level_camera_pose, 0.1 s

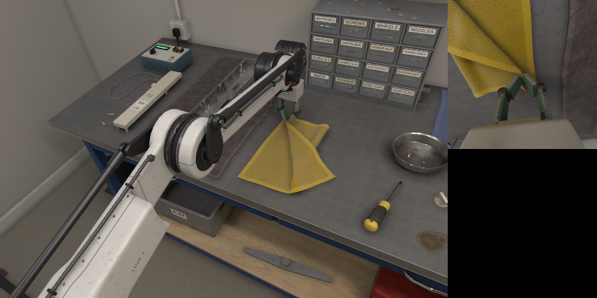R 142 739 893, 2 100 3, -83 0 55, 3. Camera 1671, -8 69 72, 99 11 0
R536685473502600503417500555003

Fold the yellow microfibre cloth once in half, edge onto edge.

R534686474502600502417500555000
